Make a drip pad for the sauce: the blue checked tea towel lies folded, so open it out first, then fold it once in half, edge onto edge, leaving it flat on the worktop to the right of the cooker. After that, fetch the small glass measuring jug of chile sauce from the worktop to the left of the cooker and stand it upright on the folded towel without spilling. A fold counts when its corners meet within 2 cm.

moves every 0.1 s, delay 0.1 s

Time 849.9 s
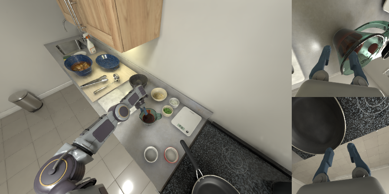C552 R594646185500600500557500418033e556545198 L495670345530588464557453433043e465603309 E545552

L500500500500500500460
L500500500500500500465
hold
hold
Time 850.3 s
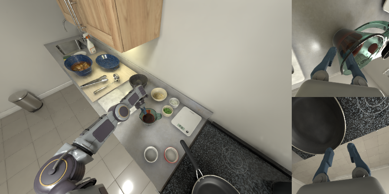C552 R594646185500600500557500418033e556545198 L495670345530588464557453433014e465603309 E545552

hold
hold
hold
hold
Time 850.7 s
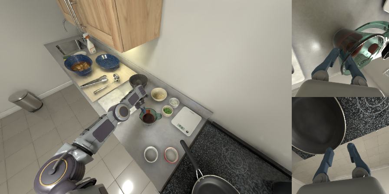C552 R594646185500600500557500418033e556545198 L495670345530588464557453433005e465603309 E545552

hold
L500497499
L500494499499500499500
L500487499498500498500
